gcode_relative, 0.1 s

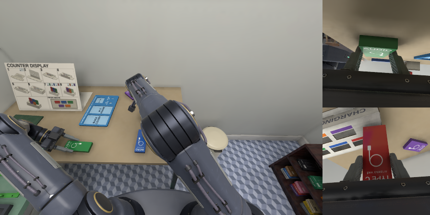R 577 108 952, 48 -3 -87, 29 95 13, 52. L 366 477 819, -3 -79 -61, 100 -4 0, 52. Base. Head 2 47. Camera 52 5 1467, 68 2 -73, 3 -100 0

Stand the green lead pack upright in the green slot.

T1 G91 G1 X4.8 Y-8.6 Z1.4 A-2.4 B-2.0 C2.3 S46.4
T2 G91 G1 X0.0 Y0.0 Z0.0 A0.0 B0.0 C0.0 S46.3
